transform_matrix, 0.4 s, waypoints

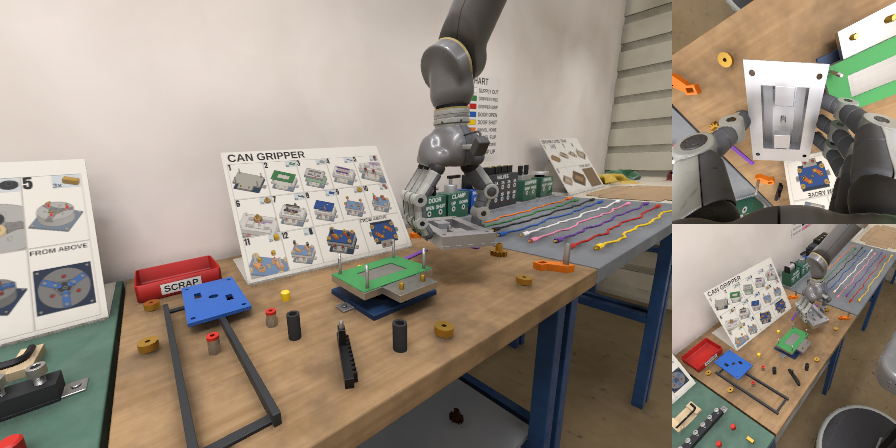R 534 -123 107, 0 0 -100, 44 90 0, 86, tips 0 -56 176, 30 53 178, 0 53 178, -30 53 178. Base. Camera 153 340 241, 85 -48 -22, -50 -86 -6
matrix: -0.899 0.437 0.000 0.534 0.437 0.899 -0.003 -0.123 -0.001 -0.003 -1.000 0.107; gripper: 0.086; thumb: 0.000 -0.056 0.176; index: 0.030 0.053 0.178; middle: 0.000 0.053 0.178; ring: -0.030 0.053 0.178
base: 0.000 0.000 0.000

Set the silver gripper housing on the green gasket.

matrix: -0.428 0.904 -0.002 0.538 0.904 0.428 0.003 -0.026 0.003 0.000 -1.000 0.128; gripper: 0.071; thumb: 0.000 -0.030 0.173; index: 0.030 0.038 0.177; middle: 0.000 0.037 0.177; ring: -0.030 0.038 0.177
